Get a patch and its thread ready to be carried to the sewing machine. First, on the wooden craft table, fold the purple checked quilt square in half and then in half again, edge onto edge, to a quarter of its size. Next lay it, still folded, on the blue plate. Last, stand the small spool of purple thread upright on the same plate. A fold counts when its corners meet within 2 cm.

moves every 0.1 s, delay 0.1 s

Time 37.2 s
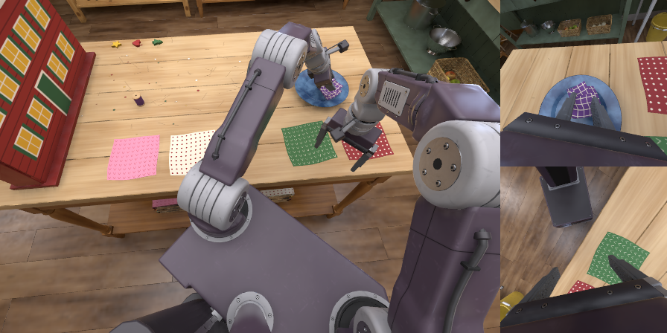C564 R563649331500600500423500564110e559552274 L578661415553580528512526404034e515580345

L508504502483478495500
L508504502484480495500
L505502500490487497500
hold
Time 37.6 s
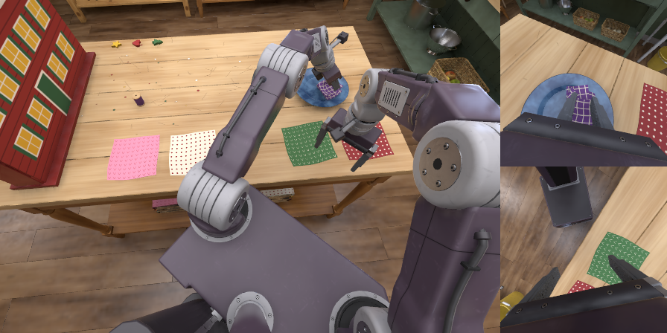C564 R563649331500600500423500564110e559552274 L581663416551583524539503408031e517587347

L500498499
hold
hold
hold
L500500499
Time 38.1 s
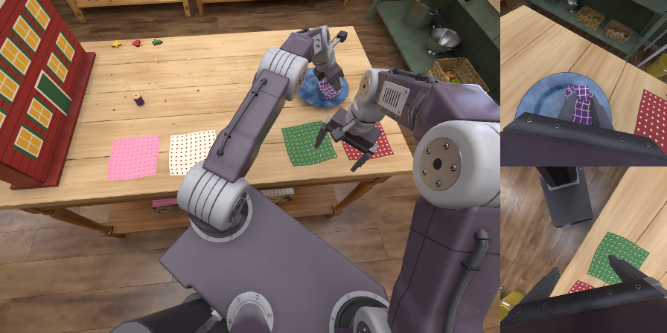C564 R563649331500600500423500564110e559552274 L582664416550583524543500410031e518588347

L500503499
L500504498
L500504498
L500505498
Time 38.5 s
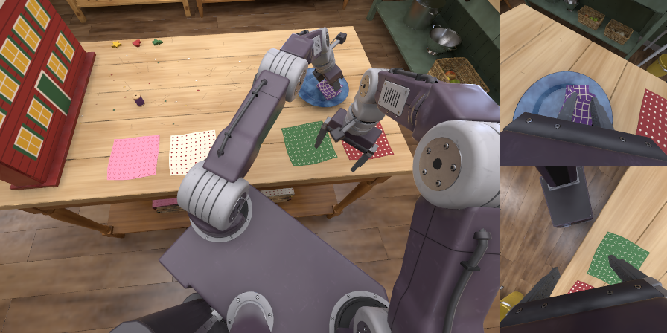C564 R563649331500600500423500564110e559552274 L582665416550583524543500409031e518589347

L500505499
L500505499
L500505498
L500504498
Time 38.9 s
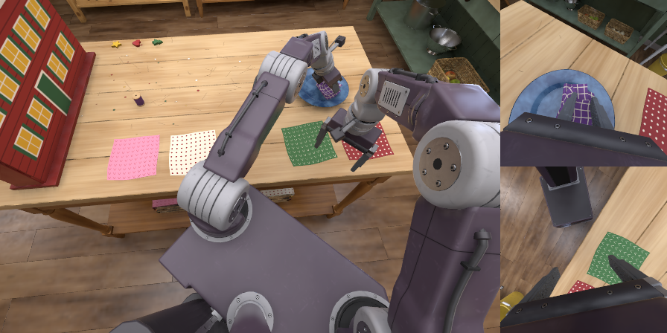C564 R563649331500600500423500564110e559552274 L582668416550583524543500410031e518591347

L500504498
L499505499
L499506499
L500498498
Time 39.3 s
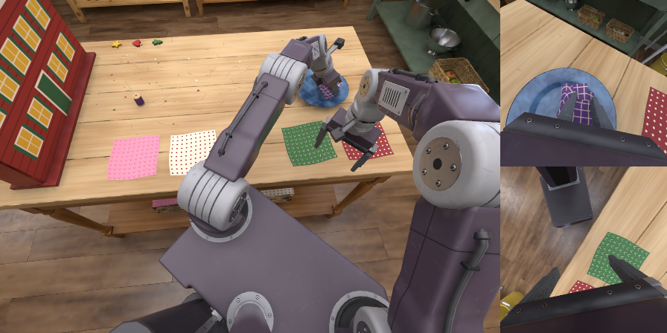C564 R563649331500600500423500564110e559552275 L582669417551583524542500409031e518592348

hold
hold
hold
hold
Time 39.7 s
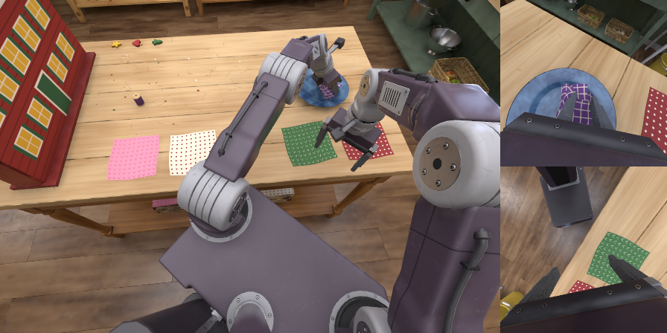C564 R563650331500600500423500564110e559552274 L582669416550583524543500409031e518592347

hold
L499499499500500500496
L499500499499499499500
hold
L500499499500500500500
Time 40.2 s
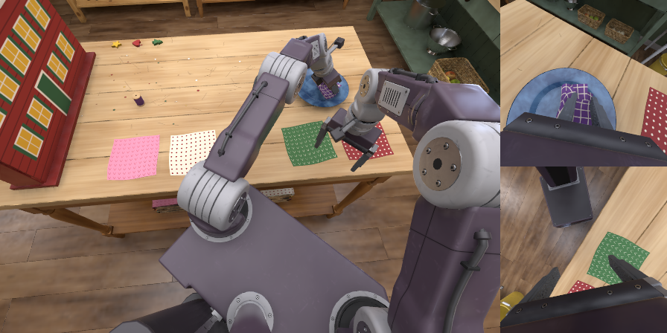C564 R563649331500600500423500564110e559552274 L582669417551583524543499410027e518592348

hold
hold
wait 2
L500499499500500500493
L500499499500500500490
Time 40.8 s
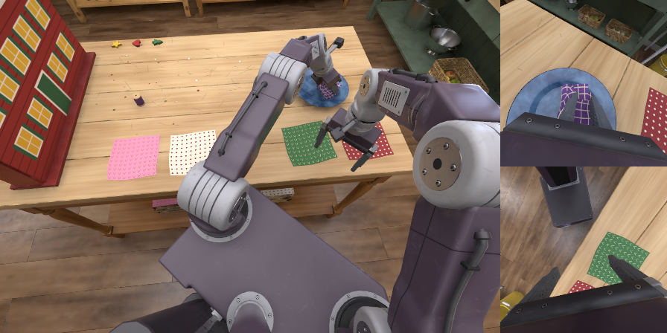C564 R563649331500600500423500564110e559552274 L582669417551583524543499410027e518592348

L500499498500500500490
L500499498500500500491
hold
L499499499500500500495
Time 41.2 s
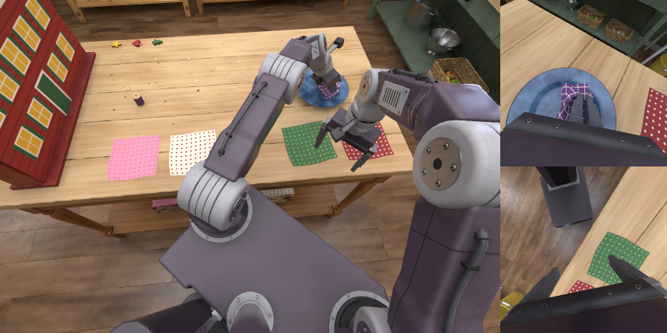C564 R563649331500600500423500564110e559552274 L582669417551583524543499410007e518592348

L500498499
L500497498
L500497498
hold
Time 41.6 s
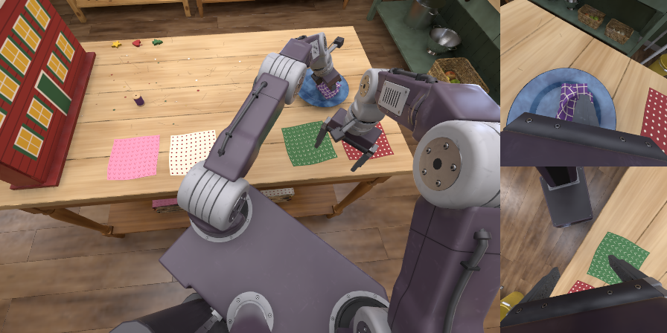C564 R563649331500600500423500564110e559552274 L582669417551583523543499410000e518592347

L500497499
L500496499
L500493498
L500488498
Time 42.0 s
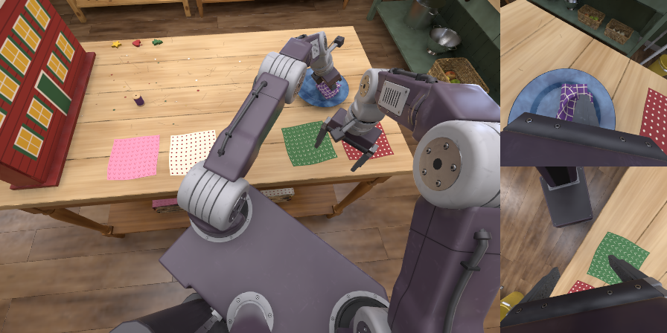C564 R563649331500600500423500564110e559552274 L582668417551583523543499410000e518591347

L500479498
L499475498
L499482499
hold
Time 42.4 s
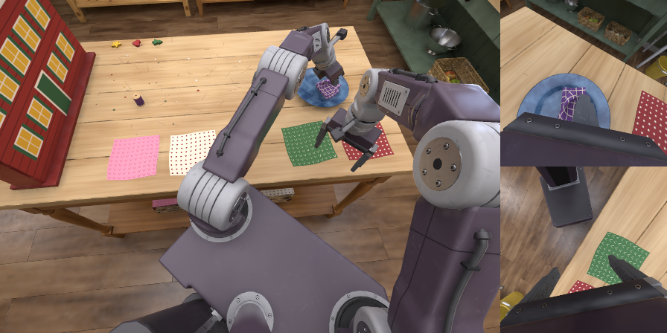C564 R563649331500600500423500564110e559552274 L582661416551583524543499410000e517587346

hold
hold
L497508497501500500527
L494517496
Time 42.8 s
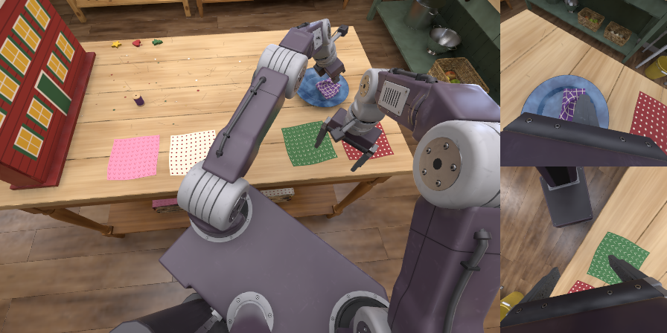C564 R563649331500600500423500564110e559552274 L581659417551583523543499410000e517586346

L495519497
L498516497
L500508498500500500500
hold
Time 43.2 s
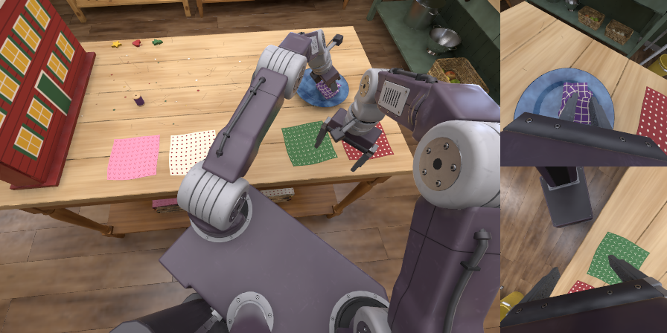C564 R563649331500600500423500564110e559552274 L580667416551583524543500410027e517588347

L500499499
hold
hold
L500499498
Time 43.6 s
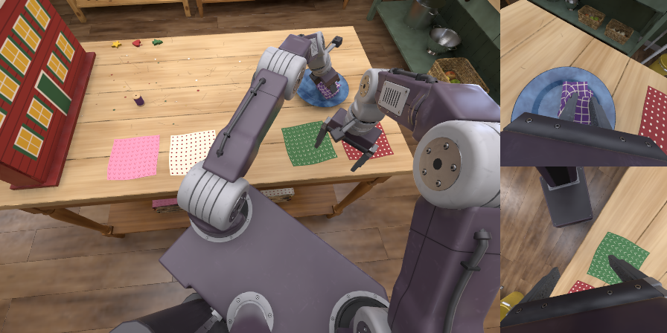C564 R563649331500600500423500564110e559552274 L580668416551583524543500410027e517588347

L500501498
L500503499
L500505499
L500505499
L500505498
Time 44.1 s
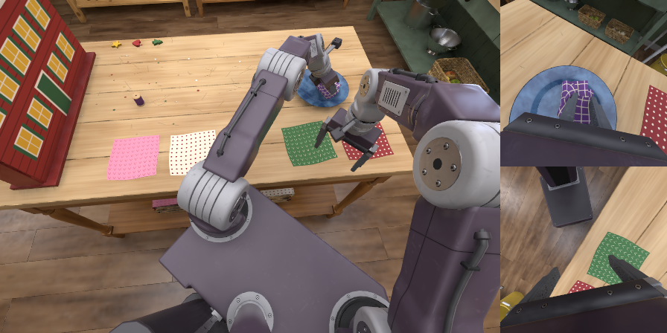C564 R563649331500600500423500564110e559552274 L580669416551583524543500410027e517590347

L500499499
hold
L500500499
hold
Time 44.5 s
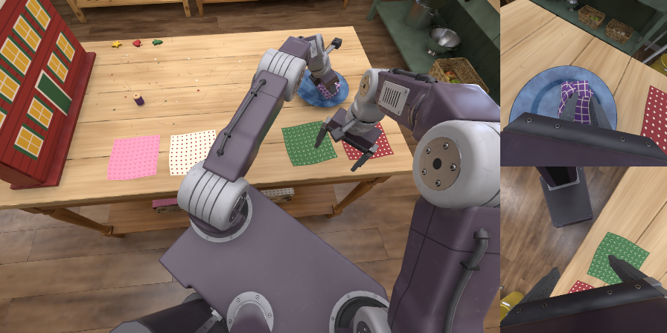C564 R563650331500600500423500564110e559552274 L580669416551583524543500410027e517590347

hold
hold
L500500498
L500500497500500501500
hold
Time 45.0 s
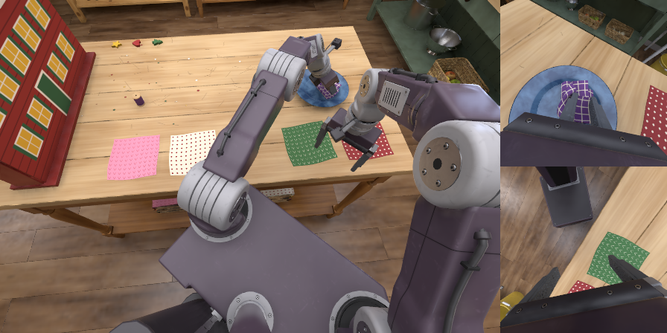C564 R563649331500600500423500564110e559552274 L580669416551583524543500410027e517589347

L500500498
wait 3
L500501498
hold
hold
L501501499500500500494
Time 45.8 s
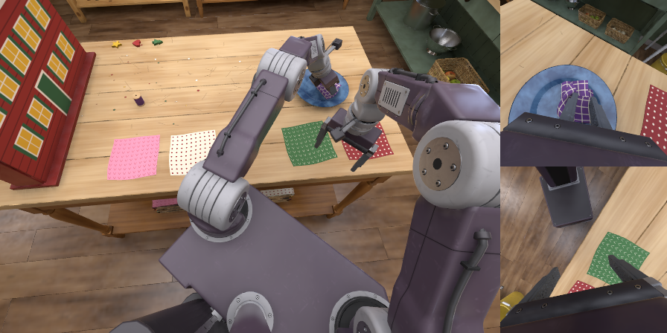C564 R563649331500600500423500564110e559552274 L580669416550583524543500410027e517589347

L501501499500500500490
hold
L500502499500500500492
L500501499
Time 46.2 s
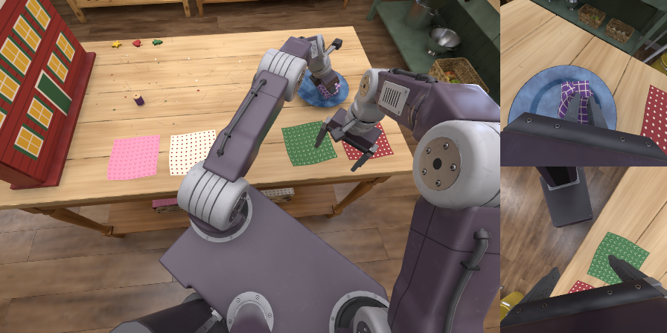C564 R563649331500600500423500564110e559552274 L580669416551583524543500410010e517590348

L500501499500500500497
L500501499
L499500498500500501495
hold
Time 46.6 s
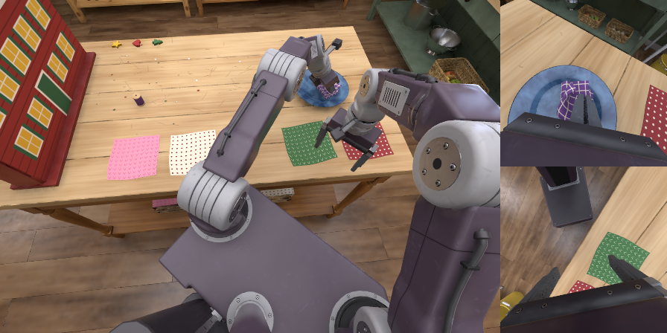C564 R563649331500600500423500564110e559552274 L580669416551583524543500410000e517589348

L500499499
hold
L500498499
hold
L500497498
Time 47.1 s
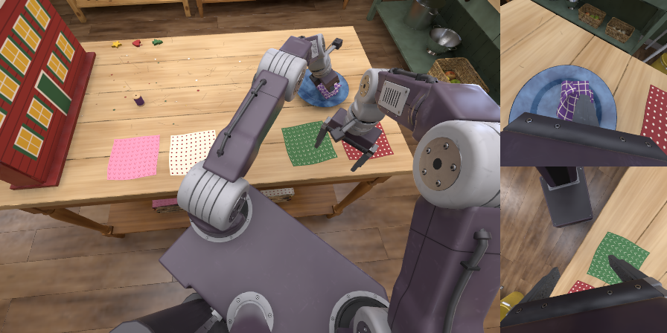C564 R563649331500600500423500564110e559552274 L580669416550583524543500410000e517589347

L500493498
L500487499
L500479499
L500475498
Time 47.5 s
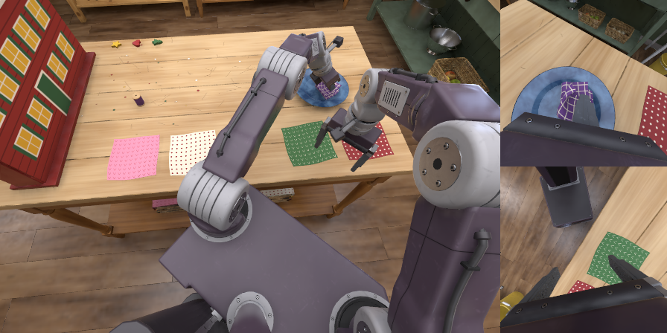C564 R563649331500600500423500564110e559552274 L580667416550583524543500410000e517587347

L500482498
hold
L500499499
hold
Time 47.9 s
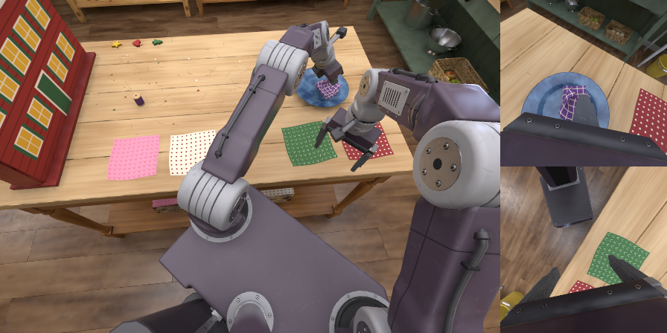C564 R563649331500600500423500564110e559552274 L580660416550583524543500410000e516584346

L499499501500500498534
L494500513503500492500
L489503525506500488500
L490510520505500491500
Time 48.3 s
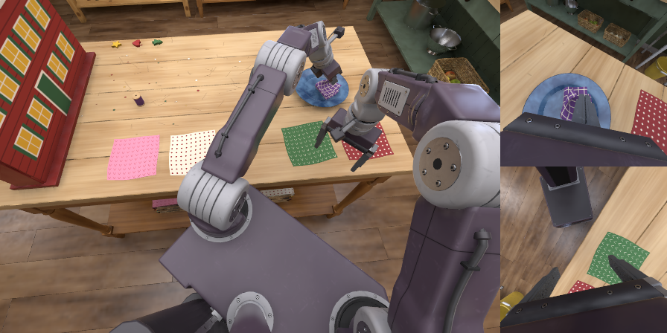C564 R563649331500600500423500564110e558552274 L578661420556579526543499410030e513586349

L495516508
L499517500
L501514499
L500508498
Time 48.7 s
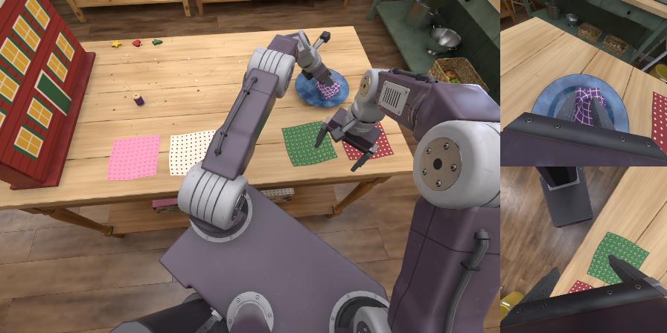C564 R563649331500600500423500564110e559552274 L577666423560575528543500410034e512591350

hold
hold
L500499499500500500490
hold
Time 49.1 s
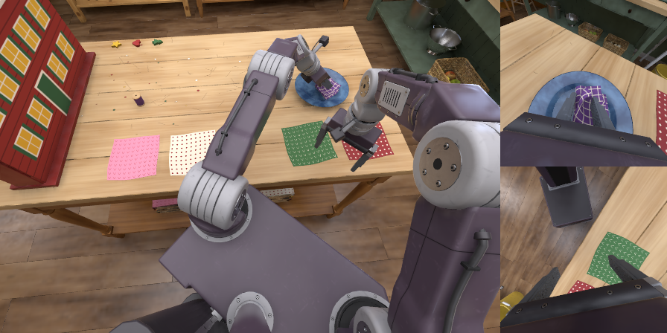C564 R563649331500600500423500564110e559552274 L577669424560575528543500410034e512592350

hold
hold
L500499498501500500490
L500498498501500500490
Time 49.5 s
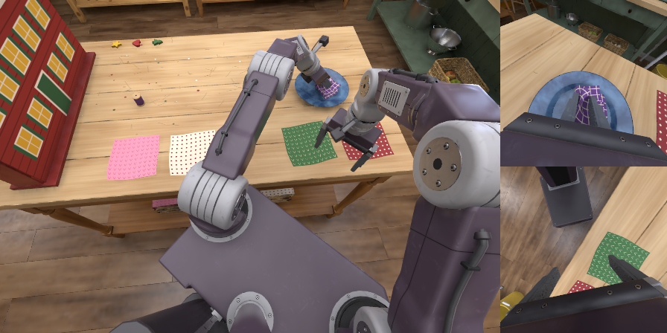C564 R563649331500600500423500564110e559552274 L577669424560575528543500410024e512593351

L500498498500500500493
L500498499500500500493
L500498499
hold
